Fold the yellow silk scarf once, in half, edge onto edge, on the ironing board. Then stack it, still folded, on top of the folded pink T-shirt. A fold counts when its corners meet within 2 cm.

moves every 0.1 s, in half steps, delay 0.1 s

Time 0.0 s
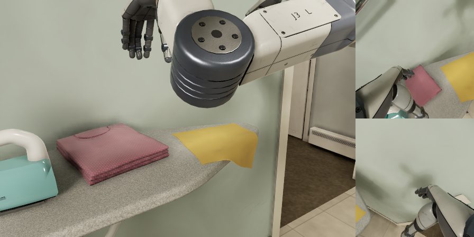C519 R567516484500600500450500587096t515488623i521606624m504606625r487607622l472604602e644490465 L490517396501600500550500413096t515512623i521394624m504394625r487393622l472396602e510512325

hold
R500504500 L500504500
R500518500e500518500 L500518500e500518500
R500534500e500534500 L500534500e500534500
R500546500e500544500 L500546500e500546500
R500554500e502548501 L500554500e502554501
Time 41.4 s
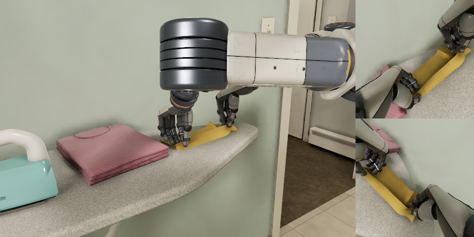C519 R537574447495600497428499570000t514540625i522553626m504553626r487547622l472549610e620517458 L502577421505600503542500409010t515468624i521442625m504444625r487446622l472444609e507512332

Lt500496500i500504500m500505500r500506500l500505500
Li500504500m500505500l500505500
Lt500496500i500505500m500505500
Lt500496501i500505500m500504500
Lt500495500i500505499
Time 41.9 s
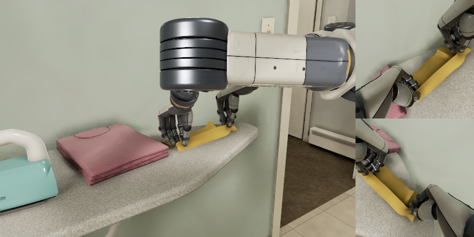C519 R537574447495600497428499570000t514540625i522553626m504553626r487547622l472549610e620517458 L502577421505600503542500409001t515465624i521448626m504451626r487453622l472451609e507512332

Lt500493499i500506498
Lt500495499i500503499
Lt500491498i499505499m501504498
Lt501487496i499507498m501506497
Lt501484495i499509497
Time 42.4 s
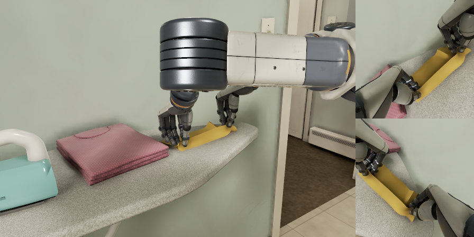C519 R537574447495600497428499570000t514540625i522553626m504553626r487547622l472549610e620517458 L502577421505600503542500409000t515464625i521449626m504450627r487453622l472451609e507512332

hold
hold
Lt500484495
Li498508497
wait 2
R504498498500508500500 L502494504
R509494495501516498500 L502488507
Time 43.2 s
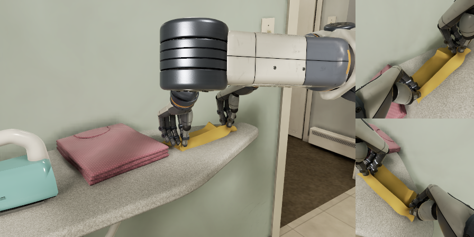C519 R537574447495600497429499570000t514540625i522553626m504553626r487547622l472549610e620517458 L502577421505600503542500409000t516463625i521450626m504451626r487453622l472451609e507512332

R513492493501520498500 L502484510
R513492493498518499500 L504486508499498502500
R507496495498512499500 L503490505
R501498498 L502496501
hold
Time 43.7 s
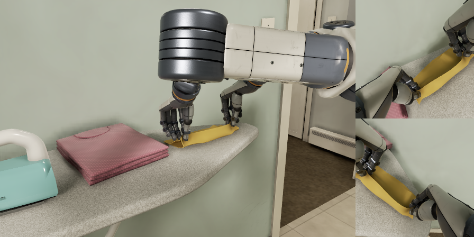C519 R540573445496600497440500580000t514540625i522553626m504553626r487547622l472549610e618515457 L503574423504600502543500410000t516463625i521450626m504451626r487453622l472451609e506510334

hold
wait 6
R503500497t502515495i498490497r500501500 L501500496t501485495l500499500
R506500492t502510497i499494498m501498499r500504500l500503500 L504500493t500489496i500504498m500501498r500497500l500497500
R508498491t501497498i499505499m500506499r500511500l499509500 L505498491t500500498i500491501m500489500r500491500l499488501
R506498492t501497499i500503499m500503500r500509500l500507500 L503498490t500499499i500494500m500492499r500490501l500491500
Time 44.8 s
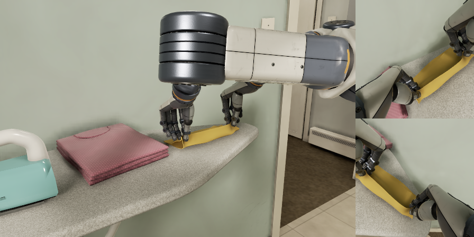C519 R540573445496600497440500580000t514540625i522553627m504553626r487547622l472549610e618515457 L503574422504600502543500410000t515463625i521450626m504451626r487453622l472451609e507510333

R506500492t501485499i499515500m500512499r500519501l501513500 L503500490t500511500i500482500m500481501r500483500l500484500
R505500491t500493500i500506500m500504500r500506500l500506500 L505500491t500505500i500493498m500496499r500494500l501495499
R506500492t500486500i500513500m500512500r500512500l500513500 L505498491t500513500i500485499m500488499r500486499l500490500
R506498492m500509500r500508499l501509500 L503498490l501491500
Rt500493500l501509500 L502500494
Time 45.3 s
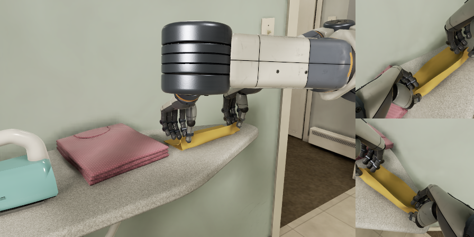C519 R542573442496600497440500580019t515529624i521564626m504563625r487564622l472564610e618515457 L505573419504600502543500410019t515470624i521436625m504436625r487436622l472435609e507513330

Rr500503500l500505500
Ll500498500
hold
R500500497
R494496492495502503500 L504496501499500494500
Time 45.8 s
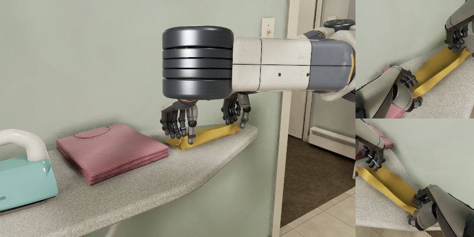C519 R543572442496600497440500580034t515522624i521571626m504571625r487572622l472574610e618515457 L505573419504600502543500410034t515478624i521428625m504429625r487428621l473426609e507514329

R489494486489504504500 L512490502499500489500
R490494484488504506500 L513490500500500487500
R493496484488504506500 L511494496500500487500
R499498489492504504500 L508498494498500490500
R503502490496502502500 L506502489
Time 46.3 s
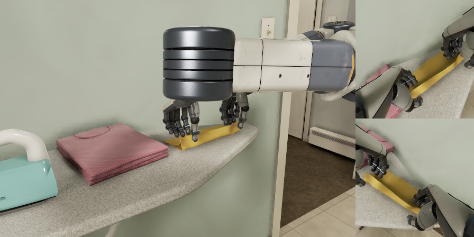C519 R540571438492599488442505581034t515522624i521571626m504571625r487572622l472574610e618516457 L508572418514599502542496410034t515478624i521428625m504429625r487428621l473426609e508514328

R507504488 L507504488500500497500
R509506486 L509506486
R507508488 L507508488
R507510488 L504510488
R506512489 L506512489
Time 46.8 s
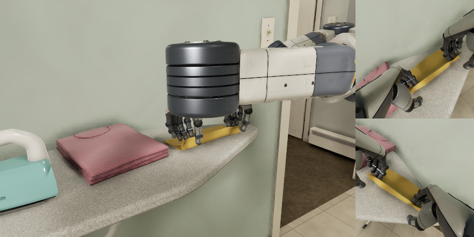C519 R542572434491599487443505582034t515522624i521571626m504571625r487572622l472574610e618516457 L510573415516599501542494410034t515478624i521428625m504429625r487428621l473426609e509517325

R505514491 L505514491
R504514493 L504514493
R504514495 L502514494
R503510497 L504510495
L503508497
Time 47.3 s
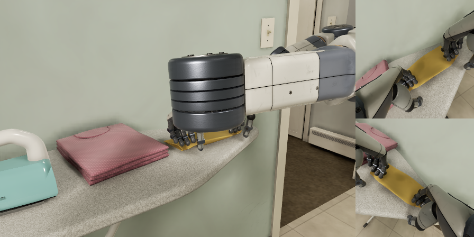C519 R543576432491599487443505582034t515522624i521571626m504571625r487572622l472574610e618518457 L511576413516599502542495409034t515478624i521429625m504429625r487428621l473426609e509520323

Li500500501
hold
Li500498501
Ri499500499
hold
hold
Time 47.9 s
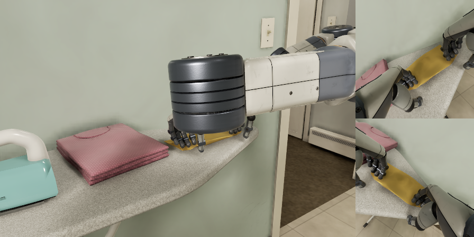C519 R543576432491599487443505582034t515522624i521571625m504571625r487572622l472574610e618518457 L511577413516599501542494410034t515478624i521429626m504429625r487428621l473426609e510520323

hold
R497498503 L496498502
R495494509498500499500i501500501 L492496506499500502500
R494488511 L492492509i499499500
R495484509 L495488509
R495478509 L496482507i500500499
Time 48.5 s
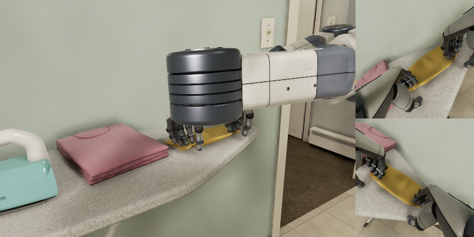C519 R543575434491599487443506582034t515522624i521571625m504571625r487572622l472574610e618518457 L510576414515599501542494410034t515478624i521429626m504429625r487428621l473426609e509518324

R495472509 L496474507i501501500
R495464509 L495464509
R495460506 L495458509
R497474503 L499472504
R499490502
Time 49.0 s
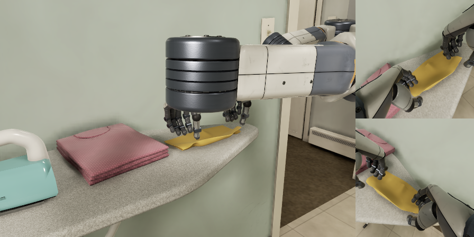C519 R541567436491599487443506582034t515522624i521571626m504571625r487572622l472574610e618513457 L509568416515599501542494410034t515478624i521429626m504429625r487428621l473426609e508515326

L500500500
hold
hold
L500500500
R516492508501500498500t500498500i500502500m500502500r500502500l500502500 L513500500499498502500
R545478527505500497500 L538502500496494505500
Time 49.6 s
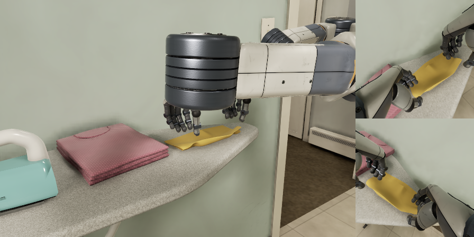C519 R541565436491599487443506582034t515522624i521571626m504571625r487572622l472574610e618513457 L509567416515599501542494410034t515478624i521429626m504429625r487428621l473426609e508515326

R568466540507500498500t500496500i500504500m500503500r500504500l500504500 L556506501495494506500e495482519
R575464541507500498500 L559508504495494506500e493478528
R578466540508500496500t500496500i500504500m500504500r500504500l501504499 L559512507496494505500
R579464539508500496500 L561518508496496505500
R579464536507500495500t500496500i500504500m500504500r500504500l500504500 L554520510497496503500
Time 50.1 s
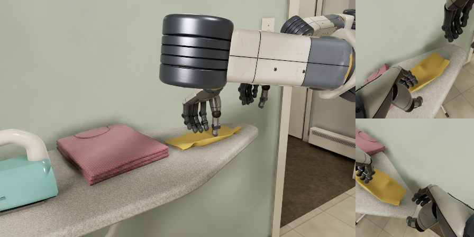C519 R558557446493600493443502582042t515518624i521576626m504575625r487576622l472578610e635507462 L522568417510599498548493412034t515478624i521429626m504429625r487428621l473426609e507509332

R570468531507500495500 L539520509499496502500
R556474523504500495500 L521516509499498502500
R547478518502500494500 L507514511
R539480516504500493500 L500512513
R530484514504500493500 L496510512
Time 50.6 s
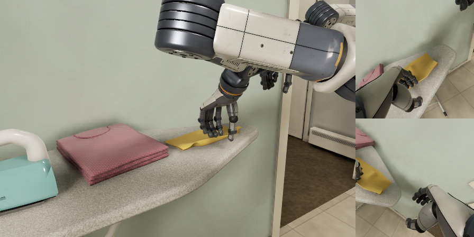C519 R576549453497600498443500582050t515515624i521579626m504579625r487580622l472582609e653504463 L530573419508600496550493414034t515478624i521429626m504429625r487428621l473426609e506503344

R522486511 L494510513
R520488511 L493512512
R515490510 L494512511e502490517
R512492507 L494512511i499499500e502486517
R507494504 L494508508e503490513
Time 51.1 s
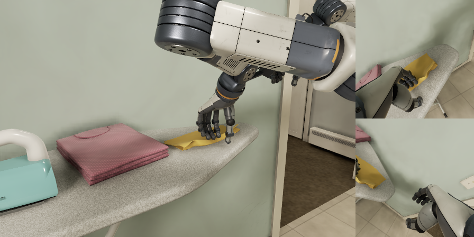C519 R582546457500600500443500582050t515515624i521579626m504579625r487580622l472582609e660503463 L529576423508600496550492414034t515478624i521429626m504429625r487428621l473426609e506501348

R503498503 L497506503
hold
hold
R500500500
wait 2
L497488497
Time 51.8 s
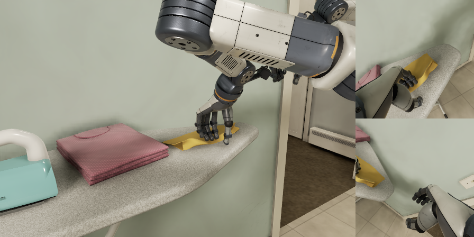C519 R583545457500600500443500582050t515515624i521579626m504579625r487580622l472582609e661503462 L528577424508600496550493414034t515478624i520428626m504429625r487428621l473426609e506500350

L491476495
L482476490
L472482487500498500500
L463488482
L461494481
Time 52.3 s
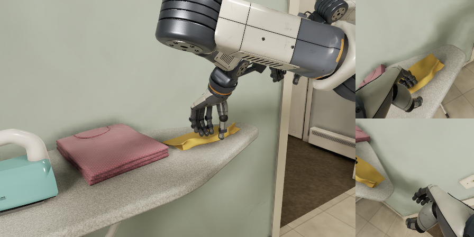C519 R583545457500600500443500582050t515515624i521579626m504579625r487580622l472582609e661503462 L524573421508600496550493414034t515478624i520428626m504429625r487428621l473426609e507500344

L475502487
L488512493
L495522496
L498530496
L500520497
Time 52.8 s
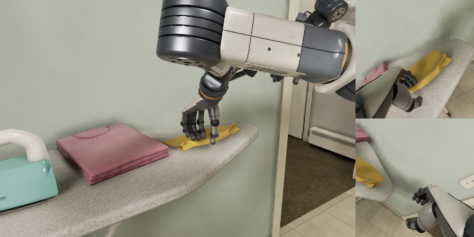C519 R583545457500600500443500582050t515515624i521579626m504579625r487580622l472582609e661503462 L519575419508600496550493414034t515478624i520428626m504429625r487428621l473426609e507504338

L500506500
hold
hold
L497474500502488501500t500503500i501498500m500497501r500498500l500498500
L495452503502476504500t500505500i501496500m500495501r500496500l500495500
L492460506502468504500r500496500
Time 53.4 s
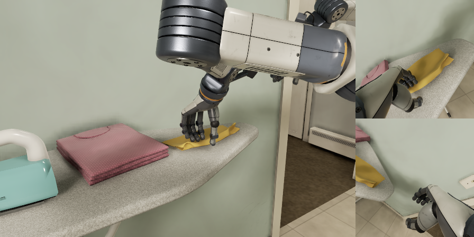C519 R583545457500600500443500582050t515515624i521579626m504579625r487580622l472582609e661503462 L519575419508600497553493416035t515478624i521428626m504428625r487427621l473426609e507505338

L491480508501464506500t500505500i500495500m500495500r500495500l500495500
L490490510499464504500
L487492513500464503500t500504500i500496500m500496500r500496500l500496500
L484494513500462503500e503482544
L483496515500462503500t500504500i500496500m500496500r500496500l500496500
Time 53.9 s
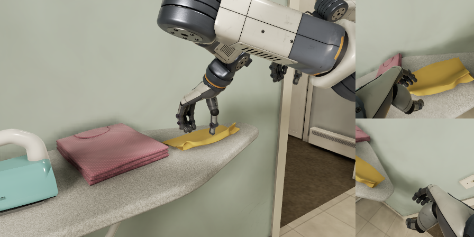C519 R583545457500600500443500582050t515515624i521579626m504579625r487580622l472582609e661503462 L516569421504600499578496437048t515485624i521422626m504421626r487421621l472419610e508497346

L483498515500462503500
L484498513499464504500t500504500i500496500m500496500r500496500l500496500
L486498514499464504500
L486498514500464503500t500503500i500497500m500497500r500497500
L487500510500462503500
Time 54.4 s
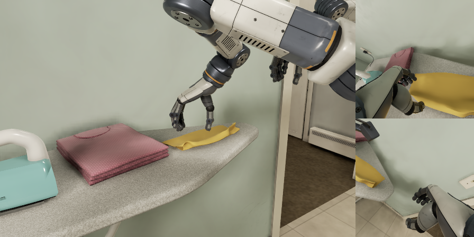C519 R583545457500600500443500582050t515515624i521579626m504579625r487580622l472582609e661503462 L510568425501600500596499472059t515490624i521416626m504416626r487416621l472412609e510492359

L488502508502462501500
L490502510500462500500
L490504510500462500500
L491508508500464500500
L491512508500464500500
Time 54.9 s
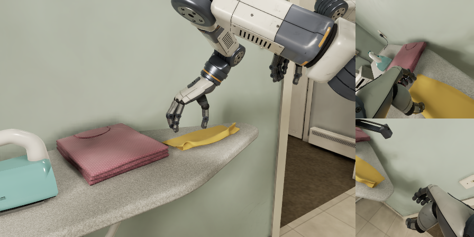C519 R583545457500600500443500582050t515515624i521579626m504579625r487580622l472582609e661503462 L507569427500600500600500507062t515491624i521415626m504414626r487414621l472412610e513491370

L492512506500464500500
L492514506500462500500
L493516505500462500500
L495516503500466500500
L496510502500480500500
